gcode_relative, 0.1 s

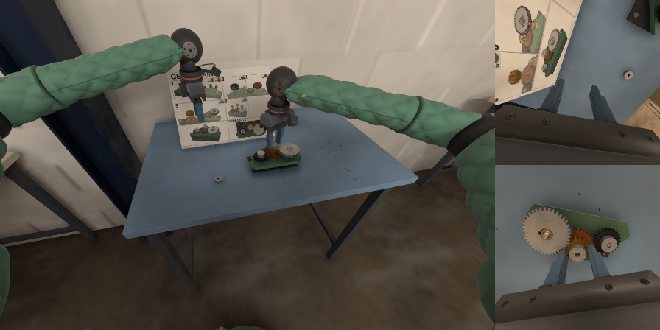R 691 -71 92, 0 0 -100, -62 78 0, 35. L 738 200 170, 0 1 -100, -91 -42 0, 44. Camera 147 4 483, 73 3 -68, 4 -100 0

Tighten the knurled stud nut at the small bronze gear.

T1 G91 G1 X0.0 Y0.2 Z-1.2 A-0.1 B0.1 C0.3 S0.3
